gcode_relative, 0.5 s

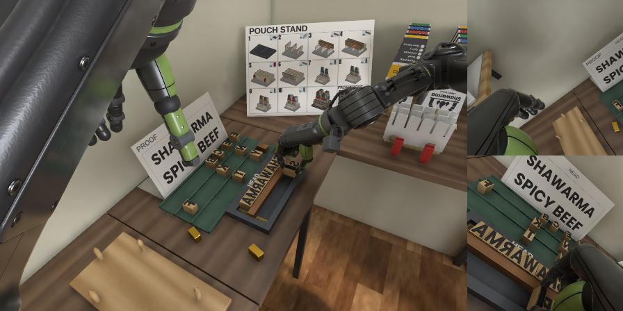R 405 -222 57, 8 1 -100, 100 1 8, 14, tips 15 26 124, 15 65 125, 7 45 63, -10 42 56, -22 42 51. L 448 115 352, 0 0 -100, -100 0 0, 96, tips 15 12 123, 21 -106 124, 4 -106 125, -13 -107 122, -28 -104 102. Base. Camera 240 256 514, 44 -63 -64, -85 -52 -7

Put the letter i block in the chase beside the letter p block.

T1 G91 G1 X2.4 Y-1.8 Z-6.8 A0.0 B0.0 C0.0 S0.3
